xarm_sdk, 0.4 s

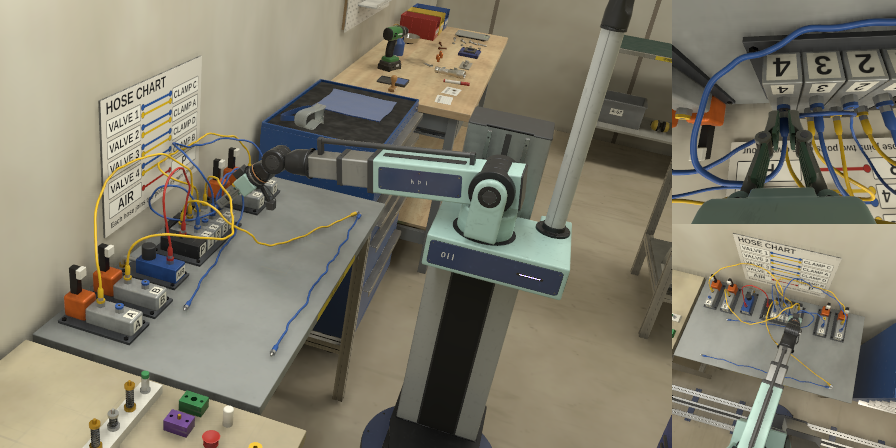R 19 -741 89, 1 -68 -74, 100 1 0, 11. Base. Camera 1712 33 1020, -86 -22 -46, -30 94 12
arm.set_servo_cartesian([19.3, -741.1, 89.3, 180.0, 42.6, 90.6])
arm.set_gripper_position(98)
base.move(0.0, 0.0, 0.0)

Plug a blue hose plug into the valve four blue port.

arm.set_servo_cartesian([19.3, -741.1, 73.1, 180.0, 40.8, 90.6])
arm.set_gripper_position(0)
base.move(-0.2, 0.0, 0.0)
